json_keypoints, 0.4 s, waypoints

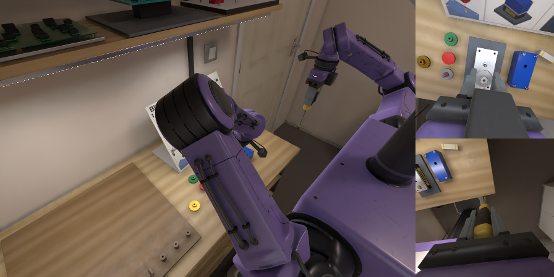R 319 -319 1140, 0 0 -100, 2 -100 0, 30. L 426 -6 962, 30 3 -95, 11 -99 1, 38. Base. Camera 108 388 1523, 54 -49 -68, -67 -75 1
{"right": {"points": [319.1, -319.3, 1259.7, 318.6, -294.5, 1139.7, 319.6, -344.1, 1139.7]}, "left": {"points": [389.5, -9.4, 1076.1, 429.0, -34.9, 962.0, 422.8, 22.8, 961.7]}, "base": [0.0, 0.0, 0.000]}

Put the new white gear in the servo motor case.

{"right": {"points": [319.1, -319.3, 1260.0, 318.7, -299.1, 1140.0, 319.5, -339.5, 1140.0]}, "left": {"points": [389.5, -8.5, 1068.8, 428.5, -29.3, 954.7, 423.3, 18.7, 954.4]}}
